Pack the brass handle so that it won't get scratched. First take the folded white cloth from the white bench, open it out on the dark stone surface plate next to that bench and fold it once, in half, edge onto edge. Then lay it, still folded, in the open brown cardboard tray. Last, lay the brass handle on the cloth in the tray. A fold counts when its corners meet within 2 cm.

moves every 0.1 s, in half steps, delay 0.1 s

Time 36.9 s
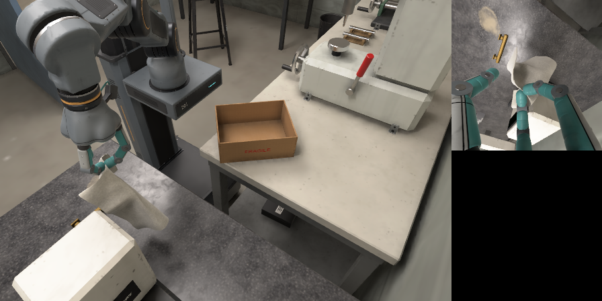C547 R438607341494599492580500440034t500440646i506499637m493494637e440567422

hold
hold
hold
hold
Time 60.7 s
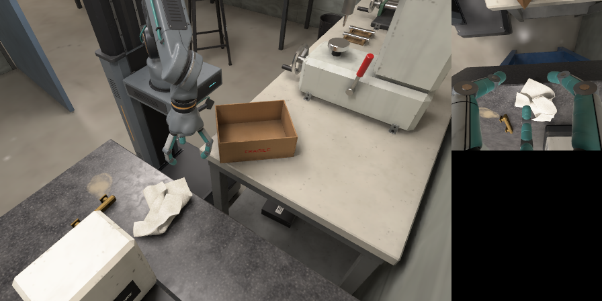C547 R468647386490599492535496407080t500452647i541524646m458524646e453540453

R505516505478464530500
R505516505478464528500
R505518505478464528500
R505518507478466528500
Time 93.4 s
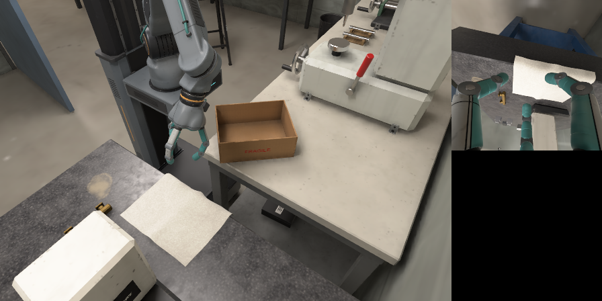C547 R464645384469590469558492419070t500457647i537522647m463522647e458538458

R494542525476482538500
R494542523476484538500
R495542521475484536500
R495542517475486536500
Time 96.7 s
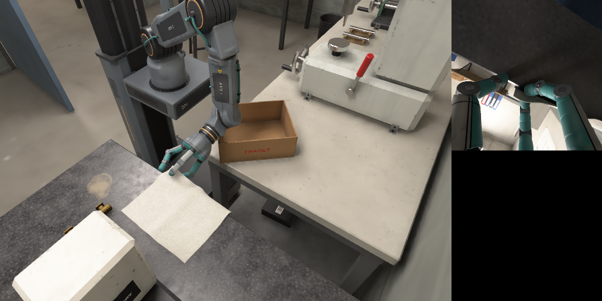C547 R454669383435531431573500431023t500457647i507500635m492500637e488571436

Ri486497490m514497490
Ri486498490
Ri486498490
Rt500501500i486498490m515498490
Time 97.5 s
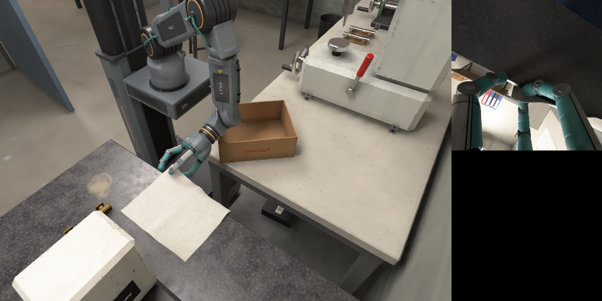C547 R454669384435531431573500431025t500455646i506497633m491498635e488571436

R500480500511492506500m515499490
R500476500513492508500
R502478502516490510500i486498490
R504478501516490512500
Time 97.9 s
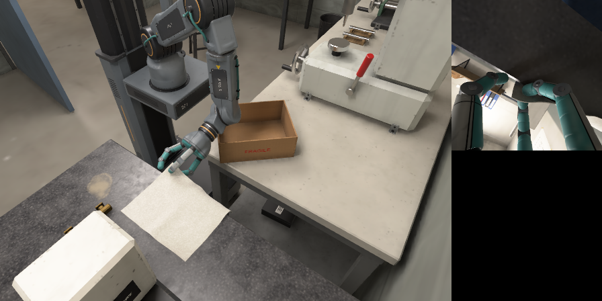C547 R454666383436533431575506434023t500457647i506497633m491497635e486568438

R504480497516490514500m515499490
R503482495516490514500
R503482493516488514500i486498490m515499490
R505482493518488513500
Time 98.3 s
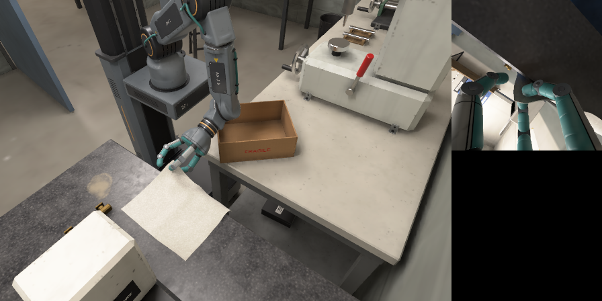C547 R455663383437535430577517439023t500457647i506497633m492497634e485564440

R505484495519488515500i486498490
R505484493519488515500
R505484493517488516500
R505484493517488516500i486498490
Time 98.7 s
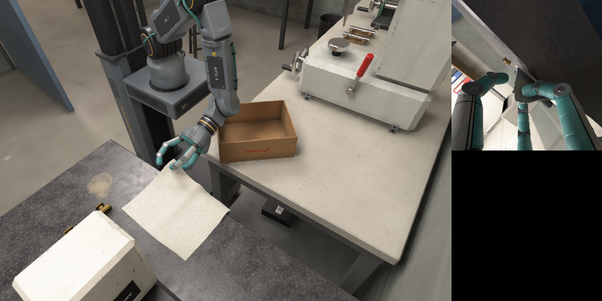C547 R456661382439537430579530447023t500457647i506497633m492497634e483561441

R505484493517488516500
R505484493517488516500m515499490
R505484493519488515500
R507484493519488515500
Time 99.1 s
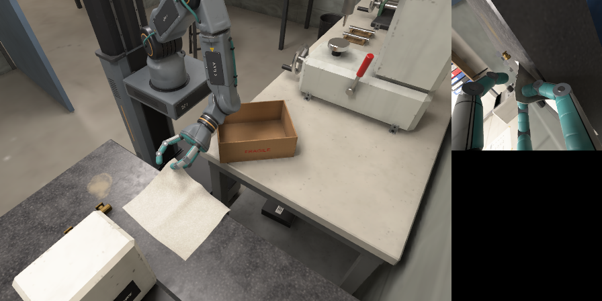C547 R457659381441538429580542456023t500457647i506497633m492497634e481559443

R507484491517488516500
R509486491517488516500
R509486491517488516500i486499490m514499490
R511486490517486518500
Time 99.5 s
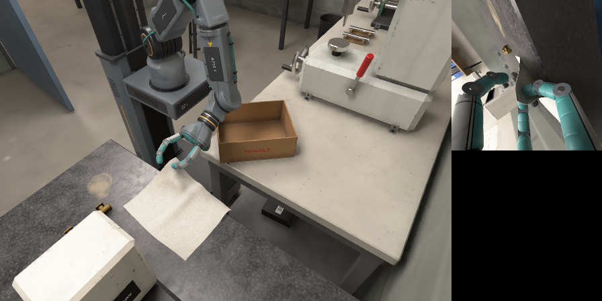C547 R458656379442540429578553466023t500457647i506497632m493497633e480556444

R511484490517486518500
R511484490517486518500i486499490m514499490
R513486490519486515500
R513486490519486515500
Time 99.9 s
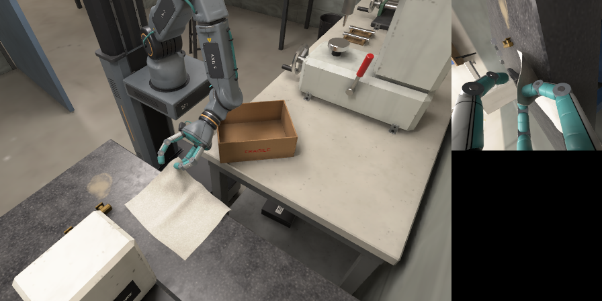C547 R460654378443542429574563478023t500457647i506497632m493497633e479555446

R512486488517486518500i486499490
R512486488517486518500m514499490
R514486488517486518500
R514486488517486518500
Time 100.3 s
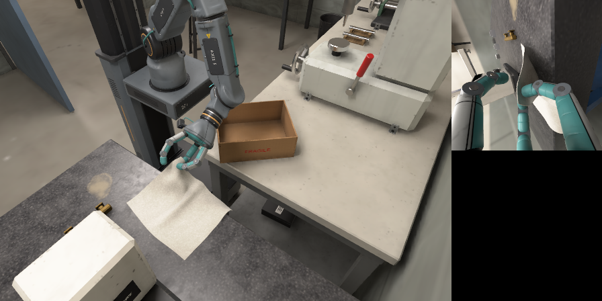C547 R463652376445543429569571490023t500457647i506497632m492497632e478553447

R514486488517486518500
R516488487517486518500m514499490
R516488487517486518500
R516490487517486518500
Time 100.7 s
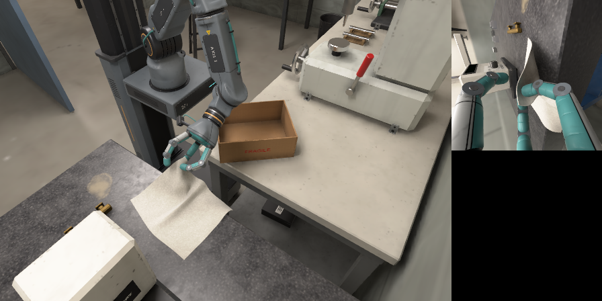C547 R465650374446545429562578503023t500457647i506496632m492497632e477552448

R518490485517486518500i486499490
R518490485515486518500
R520492485515486518500
R520492485515486518500i486499490
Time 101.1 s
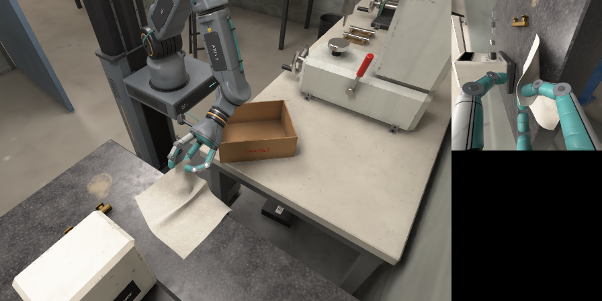C547 R468649371447546429553583515023t500457647i506496631m492497632e477552448

R520494485515486520500
R520494485515486520500
R522496484515486520500
R522496484515488520500m514500491
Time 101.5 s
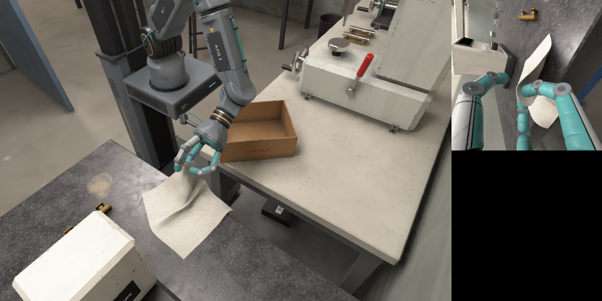C547 R471648369448547429542587526023t500457647i506496631m493497631e478553448

R524498484515488520500
R523498482515486520500
R522498484513488518500
R518498485511488517500
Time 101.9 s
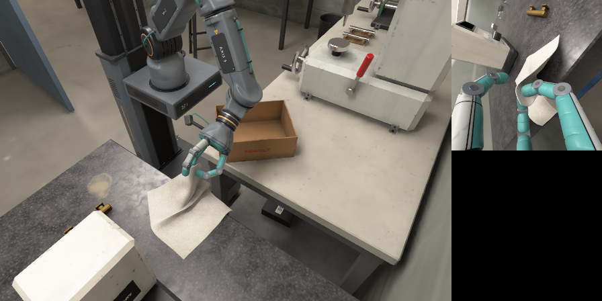C547 R475648366447547429530588537023t500457647i506496631m493497631e480554447

R513498490508492511500
hold
hold
hold
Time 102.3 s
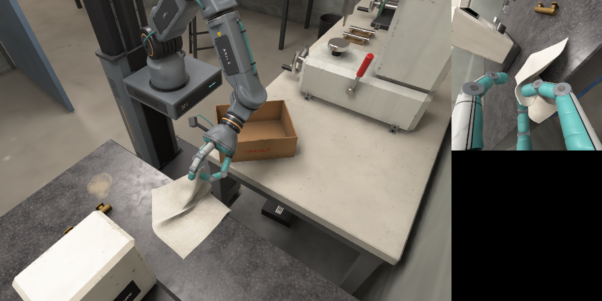C547 R478648364448547429521588543023t500457647i506496631m493497631e481556446

hold
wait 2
R513508490505496505500
R527518480508494511500
R538526472510492515500
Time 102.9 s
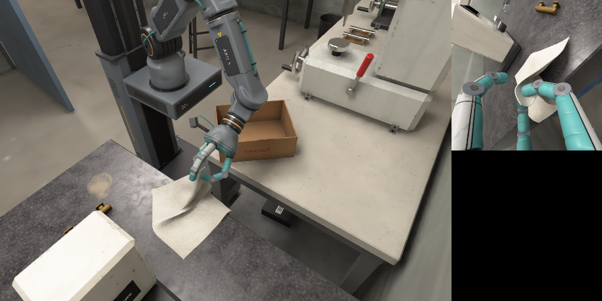C547 R479648363448547429519588544023t500457647i506496631m493497631e481556446

R542532469510490515500
R540534471510490515500
R536536474510490515500
R531538477510492513500
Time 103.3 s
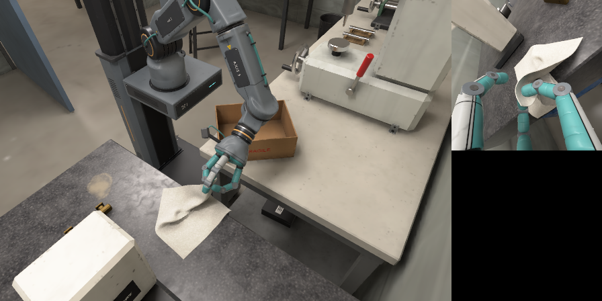C547 R486654358447547429510586550023t500457647i506496631m492497631e486563442

R527540480508492511500
R523540482508492511500
R520536485506494509500
R515524490505496505500
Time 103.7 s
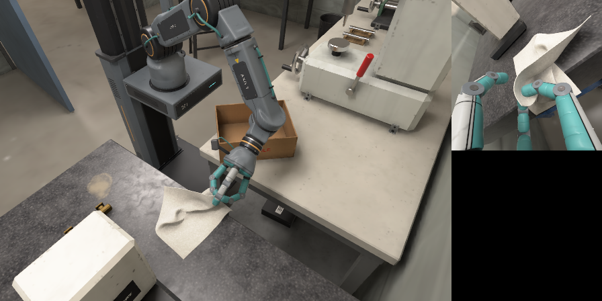C547 R490660355447547430501584555023t500457647i506496631m492497631e490570439

R507512495
hold
R500500500500498500500
hold
